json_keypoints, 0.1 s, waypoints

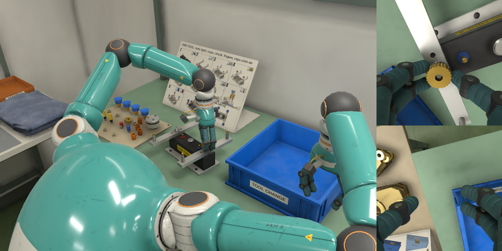R 368 -380 183, 0 0 -100, 15 99 0, 51, tips 0 -34 145, 12 34 147, -12 34 147. L 452 61 92, -1 -3 -100, 53 85 -3, 23, tips 0 22 145, 12 -19 147, -12 -17 146. Camera -286 -602 774, 60 61 -52, 69 -72 -4
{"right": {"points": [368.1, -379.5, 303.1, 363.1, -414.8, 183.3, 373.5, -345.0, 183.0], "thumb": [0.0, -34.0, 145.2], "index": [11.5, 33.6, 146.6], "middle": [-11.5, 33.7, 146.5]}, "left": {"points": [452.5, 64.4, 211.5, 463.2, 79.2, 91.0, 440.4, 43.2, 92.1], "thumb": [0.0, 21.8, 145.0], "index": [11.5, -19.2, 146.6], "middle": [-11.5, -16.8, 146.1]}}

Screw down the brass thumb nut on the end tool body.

{"right": {"points": [367.9, -378.5, 303.0, 362.9, -413.9, 183.1, 373.3, -344.0, 182.8], "thumb": [0.0, -34.0, 145.0], "index": [11.5, 33.7, 146.5], "middle": [-11.5, 34.1, 146.4]}, "left": {"points": [454.0, 64.8, 211.7, 462.2, 71.0, 91.5, 443.0, 52.6, 92.1], "thumb": [0.0, 13.8, 142.2], "index": [11.5, -11.6, 144.1], "middle": [-11.5, -10.9, 144.3]}}
